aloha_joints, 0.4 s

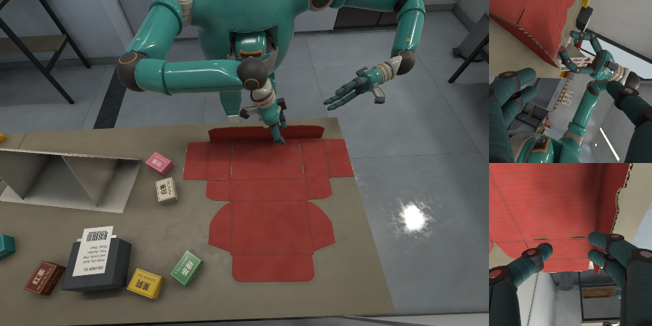R joints 105 47 -66 100 -89 74 86, 502 20 904, 6 36 -93, -99 17 0, 40, tips 0 -29 145, 12 28 147, -12 28 147. L joints 18 85 -4 117 -20 41 -68, 437 202 949, 27 -94 -20, 39 -8 92, 80, tips 0 51 146, 12 -47 146, -12 -47 146. Torso joints 398. Base. Camera 938 -141 1491, -51 5 -86, 16 99 -4
[0.309, 1.478, -0.076, 2.046, -0.354, 0.713, -1.187, 0.64, 0.000, 0.051, 0.146, 0.012, -0.047, 0.146, -0.012, -0.047, 0.146, 1.828, 0.828, -1.149, 1.754, -1.546, 1.298, 1.494, 0.32, 0.000, -0.029, 0.145, 0.012, 0.028, 0.147, -0.012, 0.028, 0.147, 0.398, 0.000, 0.000, 0.000]

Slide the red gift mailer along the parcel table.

[0.457, 1.590, -0.255, 1.925, -0.299, 0.782, -0.960, 0.46, 0.000, 0.040, 0.139, 0.012, -0.032, 0.132, -0.012, -0.032, 0.132, 1.879, 0.781, -1.176, 1.795, -1.547, 1.364, 1.599, 0.34, 0.000, -0.031, 0.145, 0.012, 0.028, 0.147, -0.012, 0.029, 0.147, 0.400, 0.000, 0.000, 0.000]
